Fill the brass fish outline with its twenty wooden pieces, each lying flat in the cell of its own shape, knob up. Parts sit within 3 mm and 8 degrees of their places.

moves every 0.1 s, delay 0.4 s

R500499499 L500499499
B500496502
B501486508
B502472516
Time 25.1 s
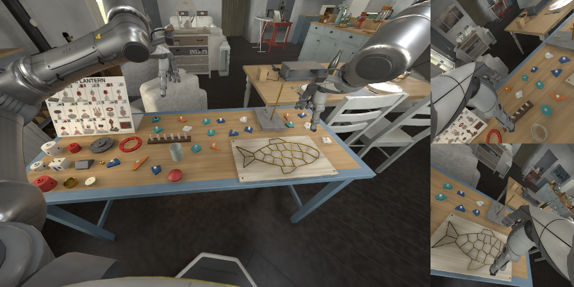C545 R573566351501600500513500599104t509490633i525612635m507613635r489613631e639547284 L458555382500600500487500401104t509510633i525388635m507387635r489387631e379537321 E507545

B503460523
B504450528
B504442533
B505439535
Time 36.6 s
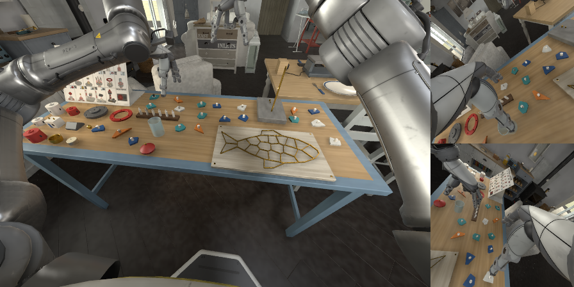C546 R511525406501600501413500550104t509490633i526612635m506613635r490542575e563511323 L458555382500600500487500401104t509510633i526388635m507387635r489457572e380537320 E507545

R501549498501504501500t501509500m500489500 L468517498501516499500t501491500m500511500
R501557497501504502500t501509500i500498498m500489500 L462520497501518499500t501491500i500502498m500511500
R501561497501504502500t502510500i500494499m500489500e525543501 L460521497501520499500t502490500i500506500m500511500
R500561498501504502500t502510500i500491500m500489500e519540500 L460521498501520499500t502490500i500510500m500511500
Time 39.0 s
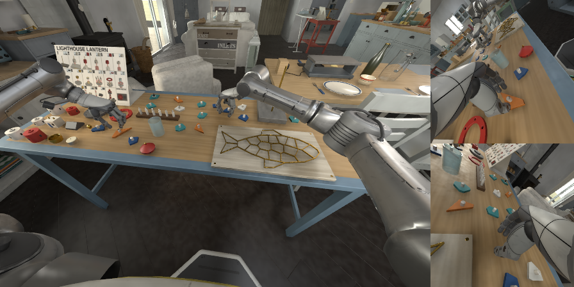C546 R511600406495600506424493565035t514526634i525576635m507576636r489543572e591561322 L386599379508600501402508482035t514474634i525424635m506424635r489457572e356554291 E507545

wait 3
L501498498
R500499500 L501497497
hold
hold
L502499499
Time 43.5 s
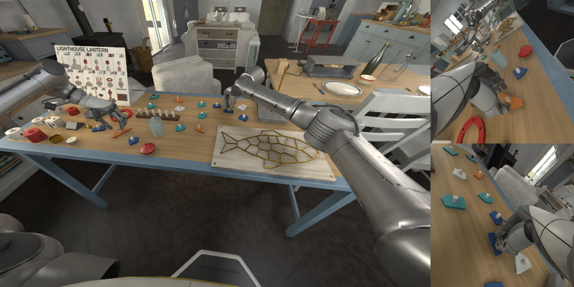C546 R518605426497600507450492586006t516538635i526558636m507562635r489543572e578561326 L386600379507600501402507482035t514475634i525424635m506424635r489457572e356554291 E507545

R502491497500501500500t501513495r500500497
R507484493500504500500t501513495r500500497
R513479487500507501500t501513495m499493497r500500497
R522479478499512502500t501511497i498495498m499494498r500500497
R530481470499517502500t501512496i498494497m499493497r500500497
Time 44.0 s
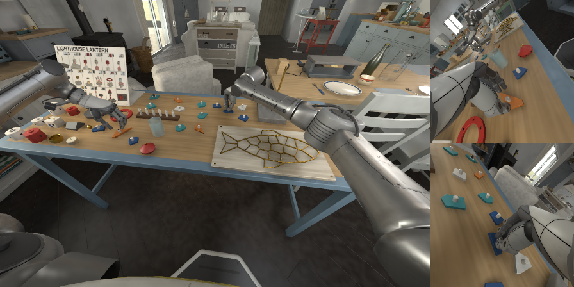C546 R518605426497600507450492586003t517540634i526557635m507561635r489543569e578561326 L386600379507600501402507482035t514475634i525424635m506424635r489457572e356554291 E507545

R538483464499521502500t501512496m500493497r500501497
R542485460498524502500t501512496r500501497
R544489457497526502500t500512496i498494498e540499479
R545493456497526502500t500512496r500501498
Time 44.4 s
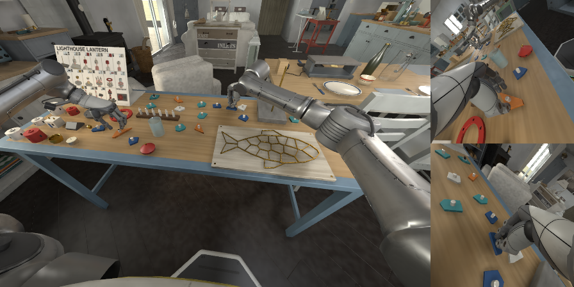C546 R523597421497600507460492591001t517541633i526555636m506561635r489543566e588560323 L386600379507600501402507482035t514475634i525424635m506424635r489457572e356554291 E507545

R546498455497526502500t500512496
R546500456497527502500t500512496r500501499
R547500456497527501500t500512496r500502499
R547500456496526501500t500512496
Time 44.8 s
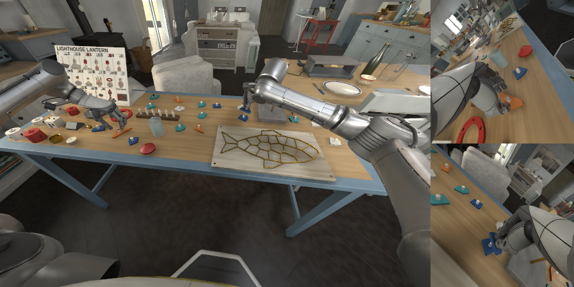C546 R542591403496600508499492600001t517541634i526556635m506561635r489544562e612561312 L386600379507600500402507482035t514475634i525424635m506424635r489457572e356554291 E507545

R546500456496526501500t500512496e524499476
R545500456496526501500t500512496e524494475
R542500459497524501500t500512496e524481475
R537500465497522501500t500512496e523470476
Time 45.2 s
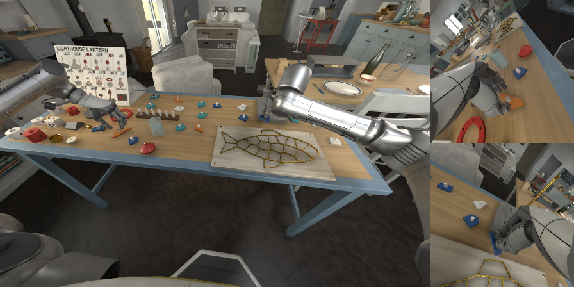C546 R559590386495600507533495594001t517541634i526555635m506561635r489546561e622563303 L386600379507600501402507482035t514475634i525424635m506424635r489457572e356554291 E507545

R530502472497517501500t500512496e516474482
R522504479497513501500t500512496e511484486 L500499499
R515508485498509500500t499512496e506488492
R510510491499505500500t499512496e504493494
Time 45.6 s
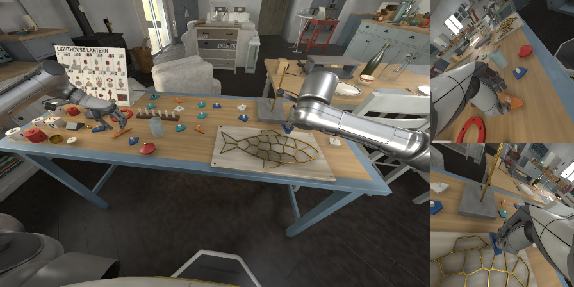C545 R580591367495600507568499573001t517541634i526555635m506561635r489547560e636556288 L386601379507600501402507482035t514475634i525424635m506424635r489457572e356554292 E507545

R505511495499502500500t499512496
R502510497t499512496
R500507499t499512496
R500504499t499512496i498493497
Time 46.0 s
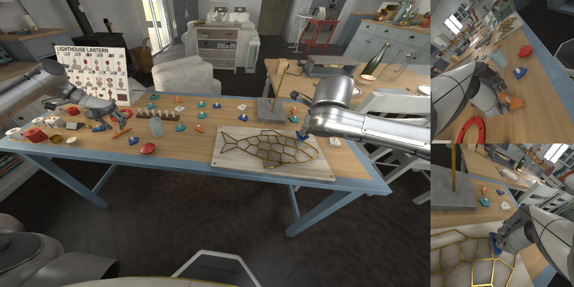C545 R588593359495600505580501560001t517541634i526555635m506561635r489547560e640550283 L386600380507600501402507482035t514475634i525424635m506424635r489457572e356554292 E507545

Rt499512496
Rt499512496
Rt499512496
Rt499512496
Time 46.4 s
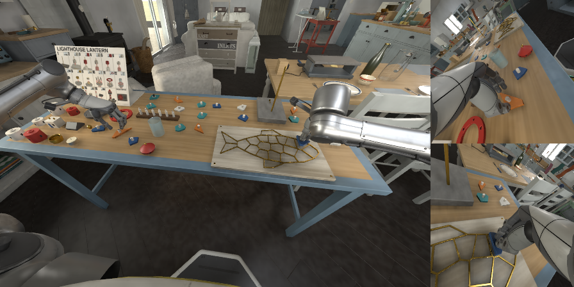C545 R588597358495600505581502559001t517541634i526555635m506561635r489547560e640552283 L386600379507600501402507482035t514475634i525424635m506424635r489457572e356554292 E507545

Rt499512496 L501499499t500498500i500501500m500501500
R500500499500501500500t499512496 L502504500t501495500i500504500m500505500
R499501498501501499500t498512496 L503510501501500500500t501495500
R499502498t498512496 L502510500t501496500i500505500m500505500
R500503499t498512496 L501507499t501496500i500505500m500505500
R502503499t498512496 L500504499m500505500
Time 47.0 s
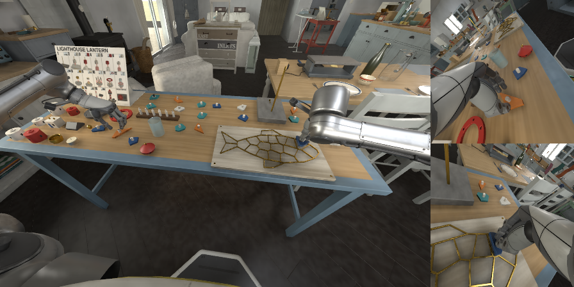C545 R588598358495600505581502559001t517541634i526555635m506561635r489547560e640552283 L386600380507600501402507482034t515474634i525424635m506424635r489457572e356555292 E507545

R503502499t498512496 L500502499t500497500i500505500m500505500
R503501499t498512496 Lt500497500i500505500m500505500
R503500499t498512496 Lt501497500i500505500m500505500
R501501499500500497500t498512496 Lt501496500i500505500m500505500
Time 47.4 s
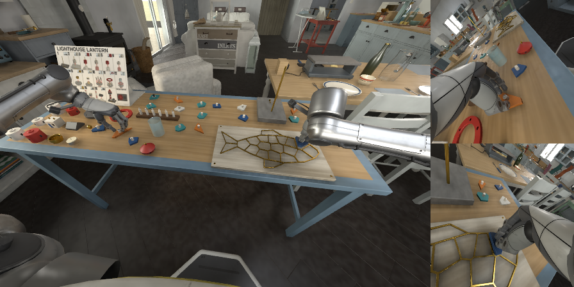C545 R588599358496600505581500558001t517541634i526555635m506561635r489547560e640553283 L386605380507600501402507482022t515468634i525431635m506431635r489457572e356556292 E507545

R499502499499500493500t498512496 Lt501496500i500505500m500505500
R497503499499500492500t498511496e490500515 Lt501496500i500505500m500505500
R497503499500501492500t498511496e491495514 L501499499t501496500i500505500m500505500
R498501499500500495500t497511496 Lt500500501i500501500m500501500
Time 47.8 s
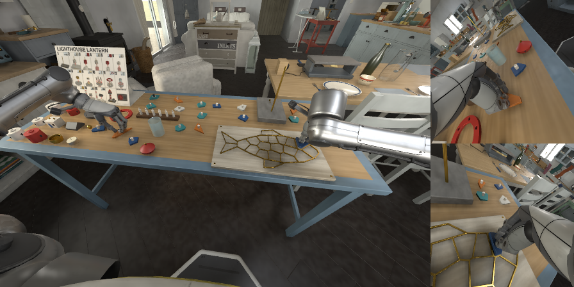C545 R589599358496600505581500558001t517541634i526555635m506561635r489547560e640553282 L386605380507600501402507482014t516466634i525436635m506436635r489457572e356557292 E507545

Rt497511496 Lt500495498i499503498m500502498r500500499
Rt497511496 Lt501489496i499505497m500504497r500500497
Rt497511496i499494498 Lt501486494i498507497m500506496
Rt498509497i499496498m500495498 Lt501487496r500500497
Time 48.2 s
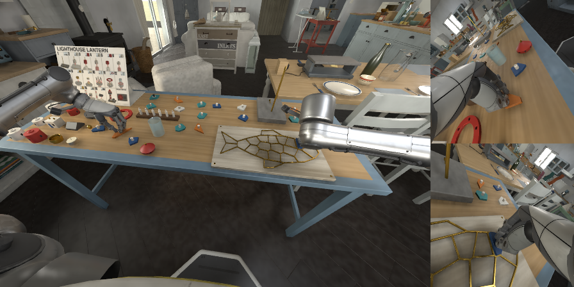C545 R588601358507600505581492558001t517541634i525555635m506561635r489547560e637553287 L386605380507600501402507482006t516462634i526440636m506441636r489457572e356557292 E507545

R500499499t499503499i499499499m500498499 L501495499t501488496r500500497
Rt500499500i499501500m500501500e499493502 L501490498t501488497r500500497
L501483498t501488496r500500497
R501498498t500499500i500501500m500501500e499492502 L501479499t501488496r500499497
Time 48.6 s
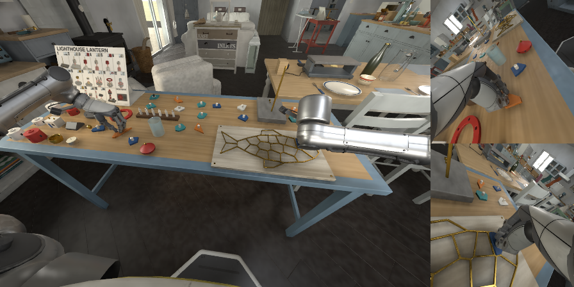C545 R588601358508600504581491558001t517541634i526555635m506561635r489547560e637552288 L386605380507600501402507482003t517461634i526441635m507442635r489457569e356557292 E507545

Rt500499500e499495502 L507478498500498500500t501488496r500499497
R501498499t500497500i500503500m500502500 L515478497500496500500t501488496m499506498r500499497
R501495499t499493500i501511500m500507499r500499503 L525476496500493500500t501488496r500499497
R500490500t498490500i500517499m500512499r500497506 L534473496500490500500t501488496
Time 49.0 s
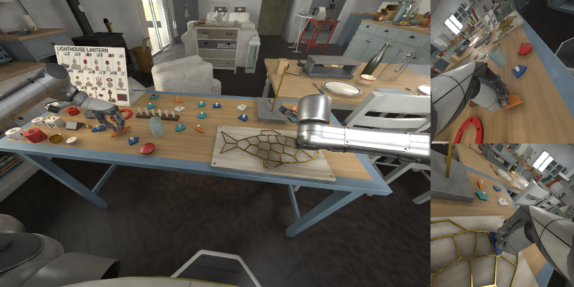C545 R588601358508600504581491558004t517540634i526556635m506563635r489547560e637550288 L386602380507600501402507482003t517461634i525441635m507442635r489457566e356555292 E507545

R497485502500497500500t498488500i500516500m500512500r500497507 L544473494501487499500t500488496r500499499e496483492
R493482507500492500500i500511500r500498507 L550473493501485498500t500488496r500498499e497481493
R488485512499486500500t499496500m500502501r500499505 L552476492501484498500t500488496
R483491517499482501500 L553480492501484498500t500488496
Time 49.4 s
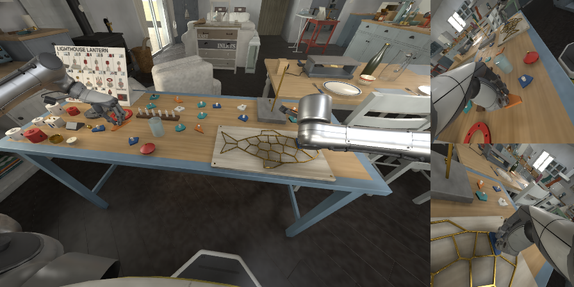C545 R588600358508600504581491558010t516537634i526560635m506566635r489547561e637549288 L392593379507600502403507476003t517460634i525441635m506442635r489455562e355551290 E507545

R478495523499477501500r500500502e495495507 L553486492501485498500t500488496
R474498526499473501500e495501508 L553491492501484498500t500488496
R472498528500471501500e494508509 L553495493501484498500t500488496
R471499528500471501500 L553498493501485498500t500488496
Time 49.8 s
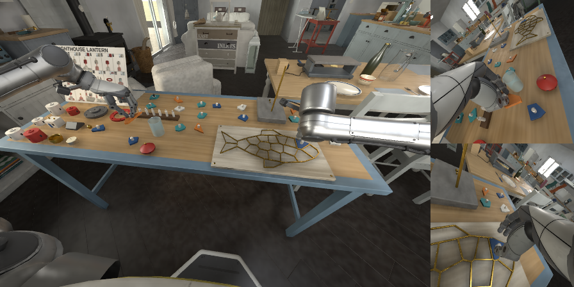C545 R585593361508600504573491567035t514525634i526576635m506577635r489544569e636545289 L412581377507600504410508456003t517460634i525441635m506443635r489453560e354542286 E507545

R471500528500470501500 L553500493501485498500t500488496
R472500527500470502500 L553501492501484497500t500488496
R473499527501471502500 L553500492501484497500t500488496m500504498
R472498527501471502500 L553499492501485498500t500488496
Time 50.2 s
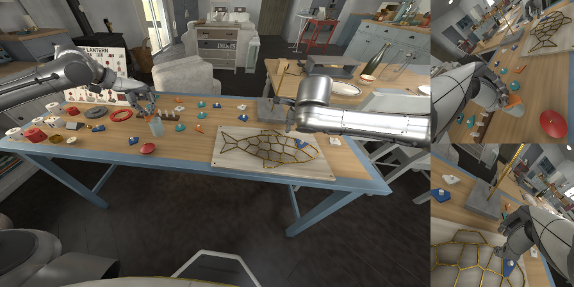C545 R574592372505600504543494590035t514525634i526577635m506576635r489543571e633546293 L434578374507600506423509437003t517460634i525441635m506443635r489453560e355542290 E507545

R472499527501471502500 L553499492501485498500t499488496
R472499527501471502500 L553500492501484498500t499488496
R471499528502471502500 L553500492501484498500t499488496
R472499527502472502500 L553501493501485498500t499488496
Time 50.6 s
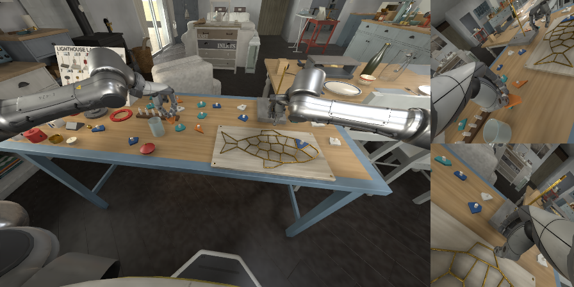C545 R560592386502600504496496600035t514525634i526577635m506576635r489544571e627547300 L460578371509599508443512419003t517460634i525441635m506443635r489453560e367552308 E507545

R474500525502474501500 L553505493500485498500t499488496
R478502522502477501500 L552509492500485498500t499488496
R483506517502481501500e474502518 L547515492501486498500t499488496
R487509512501486501500e478507513 L541520493501488499500t499488496
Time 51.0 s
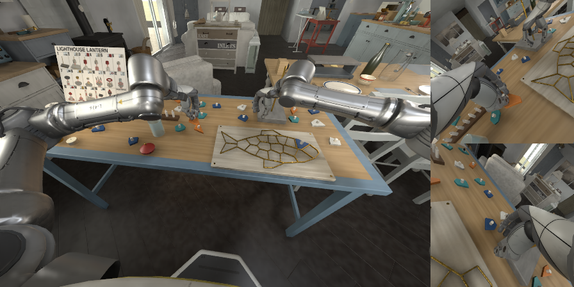C546 R549593396499600504459496591035t514525634i526577635m506576635r489544571e621547306 L480578369509599511461514409002t517460634i525441635m506443635r489453560e382558322 E507545

R491511508501491501500e483510510 L533522494500490499500t499489496
R495512504501495501500 L525522496500493499500t499489496
R498510501 L516521498500495499500t498489496
R499505500 L509517498t498489496i499508497
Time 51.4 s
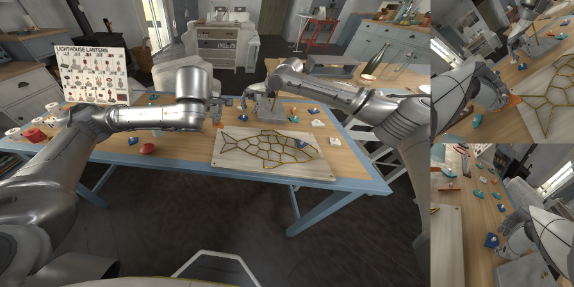C546 R539594406496600505430494571035t514525634i526577635m506576635r489544571e609547314 L502582366510599513483515403002t517460634i525441635m506443635r489453560e407564336 E507545

R499502499 L503514498t498489496
L500511499t498489496
L499507499t498489496i498507498
L499504499t501488496m500505497
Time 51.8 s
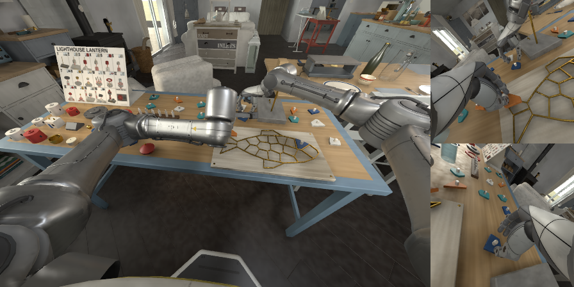C546 R536600409495600505424492564035t514525634i526577635m506576635r489544571e605551316 L514593365509599514495515401002t517460634i525441635m506443635r489453560e422572338 E507545

Lt501488496
L500499499t501488496
Lt501489496
Lt501489496
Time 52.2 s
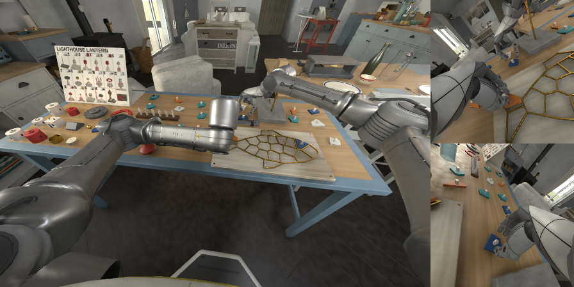C546 R536600409495600506424492565035t514525634i526577635m506576635r489544571e605551316 L514598365510598514495515401002t517460633i526441635m506443635r489453560e422575338 E507545

Lt501488496
Lt501488496
R499499499 L499499499t501489496
L498500499t501489496
Lt501489496m500505498
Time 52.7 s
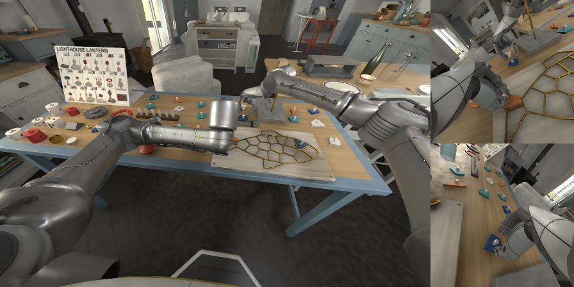C546 R536600409495600506424492565035t514525634i526577635m506576635r489544571e605551316 L514598365510598514495515401002t517460633i526441636m506443634r489453560e422575338 E507545

Lt501489496
Lt501488496
Lt501489496
L499499500500497498500t501489496
L498499501499492495500t501489496i498507497e501504499
R499499499 L498500500499492495500t501489496
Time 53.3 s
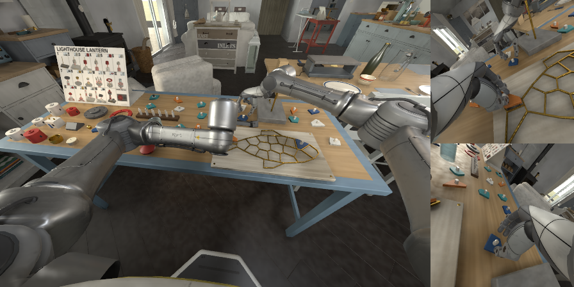C546 R536600409495600506424492565035t514525634i526577635m506576635r489544571e605551317 L514598365510598515495515401002t517460633i526441636m506443635r489453560e422575338 E507545

L498500499500496497500t501489496
Lt501488496
Lt501488496
Lt501488496
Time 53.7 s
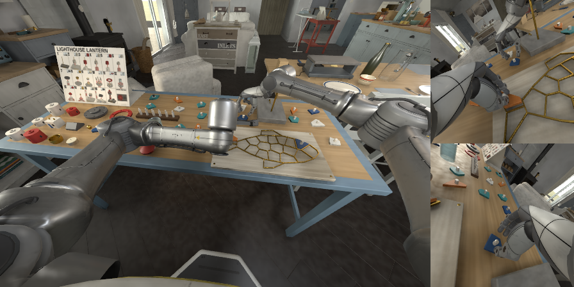C546 R536600409495600506424492565035t514525634i526577635m506576635r489544571e605551317 L514598365512598514501514401002t517460633i526441636m506443635r489453560e422576337 E507545

Lt501489496
Lt501489496
R499502499t500503500i500498501m500496500 L500501499501500500500t501489496
R499507500t501504500i500497500m500495500 L499503498502501499500t501489496
R499510500t501504500i500496500m500495500 L499505498503501499500t501488496
R499509500t501504500i500494500m500495500 L499505499t501488496
R499506499500500499500m500495500 L500504499t501489496
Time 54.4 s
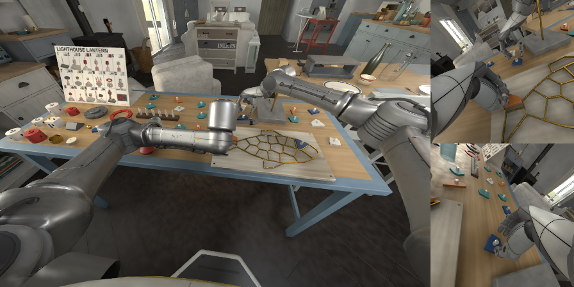C546 R536600409495600506424492565035t514525634i526577635m506576635r489544571e604551317 L513598365514598515505514401002t517460633i526441635m506443635r489453560e422577337 E507545

R500503498t500503500i500495500m500495500 L499503498t501489496
R500501498500500500500t500503500i499495500m500495500 L498501497t501489497
R500500499t501503500i500495500m500495500 L497500497t501488497
Rt501504500i500495500m500495500 L498500498499500501500t501488497
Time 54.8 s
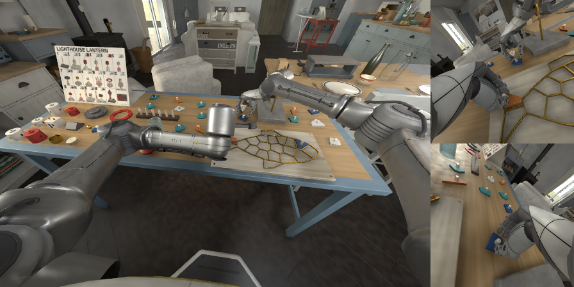C546 R536605410495600505424492565024t515530634i526571635m506570636r489544571e604553317 L513601365515597518504517402002t517460633i526441635m506443635r489453560e421579336 E507545

Ri500495500m500495500 L500501500497500504500t501488496
Rt501504500i500495500m500495500 L503502501495500506500t501489496e509490506
Rt501504501i500495500m500494500 L503502501494500506500t501489496e509485507
Ri500494500 L502501501496500505500t501490496
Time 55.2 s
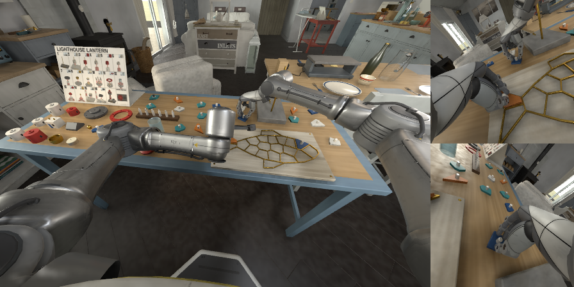C546 R536605409495600505424493565016t516533634i526566636m506564636r489544571e604554317 L512601364515597518504517402002t517460634i526441635m506443635r489453560e420579336 E507545

Rt500501500m500499499 Lt501489496
Rt501506498i499497499m500497498r500500499 Lt501489496
Rt501511495i498496497m500494496r500500497 Lt501489496
Rt501511496i498497498m500495497 Lt501489496
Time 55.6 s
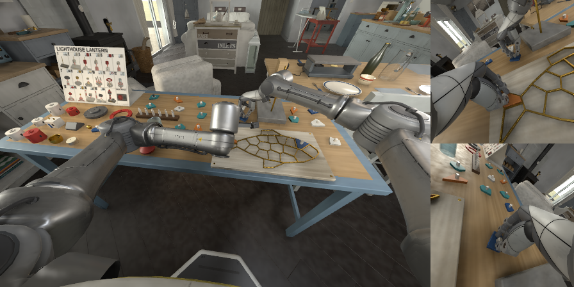C546 R536605410495600505424493565007t516537634i526560636m506559636r489544571e603554317 L513602365508599511503511401001t517459633i527440636m506442635r489453560e423575338 E507545

Rt501511497i499495498m500494498r500500497 Lt500494498i499504499m500503499
Rt501510497r500500497 Lt500499500i500500501m500500501
Rt501510497r500500497 L500499499t500501500i500499500m500499500
Rt501510497r500500497
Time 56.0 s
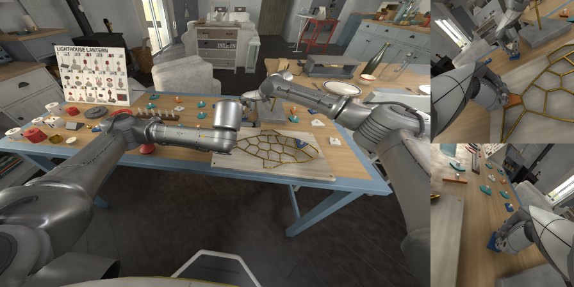C546 R536605410495600505424493565004t516538634i526558636m507558636r489544570e604554317 L513602365506599510503510401001t517459633i526441635m506443635r489453560e424574338 E507545

Rt501510497r500501497 Lt500501500i500499499m500498500
Rt501510497r500501497 Lt500501500m500498500
Rt501510497r500501497 L500496499t499505500i500495499m500493500e499495501
Rt501510497 L499492499t498511500i499489499m500486500r500502505e498487503
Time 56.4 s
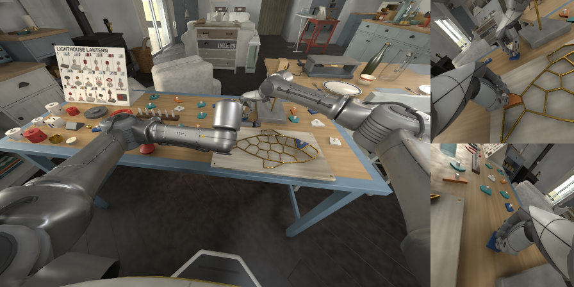C546 R536605410495600505424493565003t517539634i526558635m507557636r489544566e604554317 L513602365506599510503510401003t517460634i527439636m506442635r489453560e424574338 E507545

Rt501510497r500501498 L497486502500500500500t498514500i499486499m500483500e495480504
L493482508t498511500i499489500r500501506e491475504
R499497499 L486481516500499500500t499506501m501495501r500501506
R499493499 L479486524t500501501i500499501r500501505
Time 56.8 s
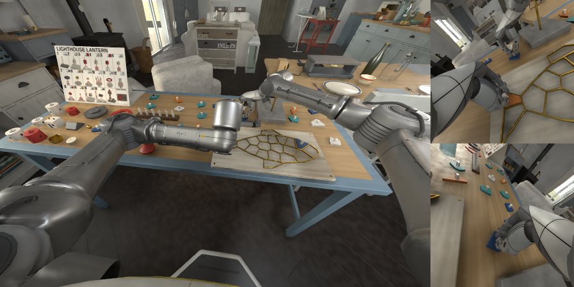C546 R536605409495600505424493565003t517539634i526558635m507557636r489545562e604554317 L513601365506599510503510401010t516463634i527436635m506438635r489453560e424571339 E507545

R500487497500502500500 L473491532499498500500r500502504
R500482495500505500500 L468495539499498501500t500499500r500501502
R500479491499509499500t501511497m499494497r499501500 L465496543500498501500
R500479487498514499500t501511497i498494498 L464498544501498501500
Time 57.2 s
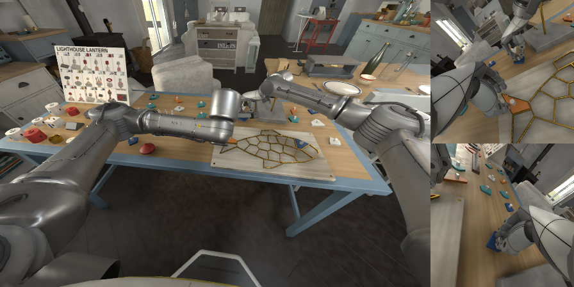C546 R536604410495600505424493565003t517539634i526558635m507557636r489546561e603553317 L509594370506599510504510401036t514476634i526424635m507423635r489455568e418563340 E507545

R500481483498519498500t501513496m499493496 L464499544500497501500
R501484480498523498500t501514495i498492497m500493496 L464499544
R500487479499526498500t501514495e506488496 L463499544501498500500
R500491479499527498500t501514496 L463499544501497500500
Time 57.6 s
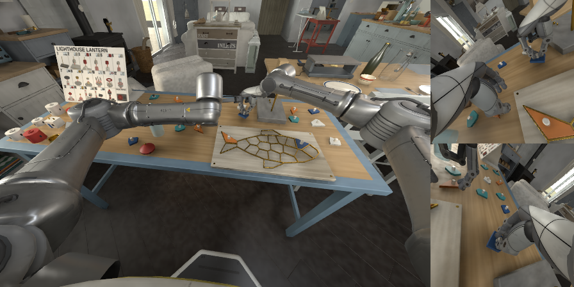C546 R536597407496600505431494572003t517539634i526558636m507557636r489546560e608548315 L495593387504600508506508401035t514475634i526424636m507424636r489457571e408560337 E507545

R501495479499527498500t501513496 L463499544501497501500
R501497479499527498500t501513496 L463499544501498501500
R501499479499526497500t501513495 L464499544501498501500
R501500479499526497500t501514495 L464499545501497501500
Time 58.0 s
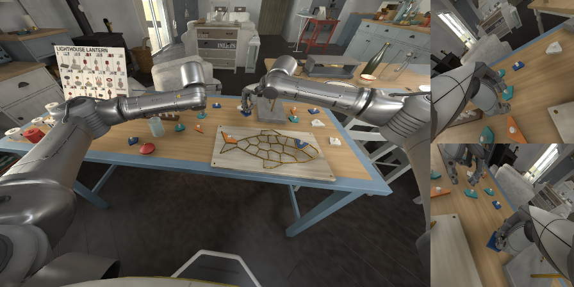C546 R536591400500600504456497590002t517540634i526558636m507556635r488547561e611544313 L482592404503600508509507401035t514475634i526424636m507424636r489457571e403559335 E507545

R501500479499526497500t501514495 L464500545501497501500
R501500478499527496500t501513496e484495510 L465500544501498501500
R500500478500527496500t501513496e482496511 L467501541501498501500
R500499478500527496500t501513496e479499512 L470502537502498501500
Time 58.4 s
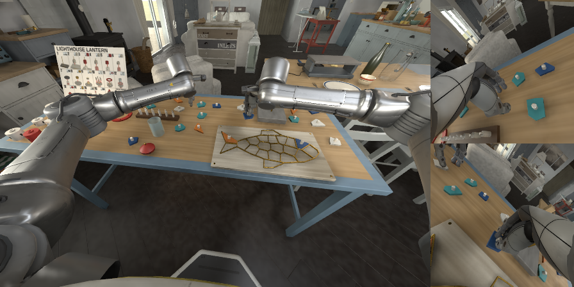C546 R537590390504600502499498600002t517539634i526558636m507556635r488547561e610542313 L464592427501600507513506401035t514475634i526424636m507424636r489457571e404557335 E507545

R500500478500526496500t501514495m499494497e477494512 L475504531502498502500
R500500478500526496500t501514495e478481510 L481507524
R501500478500527496500t501513495e476473509 L488509516501499501500
R501500478500527496500t501513496e474472508 L492512509
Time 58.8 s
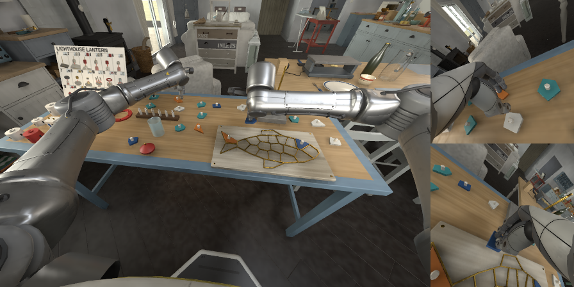C546 R538590382508600501534497594002t517539634i526558636m507556635r488547561e606541316 L450593443501600506516506401035t514475634i526424636m507424636r489457571e410555338 E507545

R501499479501525496500t501513496e473473507 L497511504
R501499481501523496500t501513496e475473505 L500509500
R501501484500519497500t501513496e477474503 L502504499
R501503487500515498500t500513496e479480502 L501501498
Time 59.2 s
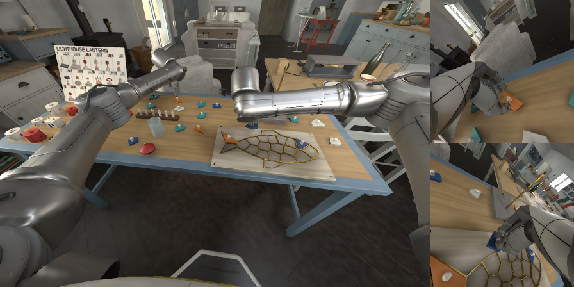C546 R539590372512599499571492570001t517540634i526558636m506556635r488547561e596531320 L441597455500600506517506402035t514475634i526424636m507424636r489457571e422554341 E507545

R500506490500511498500t500513496e483488502
R500509493499507499500t500513496e487495503
R501510496499504499500t500511496i498493497m500496498e490499503
R501510498t500509497i498494498m500497499e493500502
